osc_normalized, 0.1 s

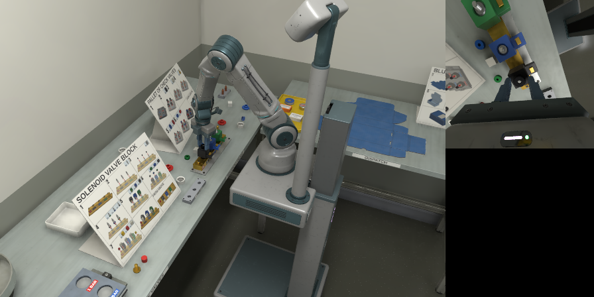R 405 -22 106, 0 0 -100, -94 35 0, 36. Base. Camera -262 1230 1148, 33 -73 -60, -91 -42 1

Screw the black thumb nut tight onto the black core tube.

[-0.001, 0.004, -0.001, -0.001, 0.001, 0.357, 0.34, 0.000, 0.000, 0.000]
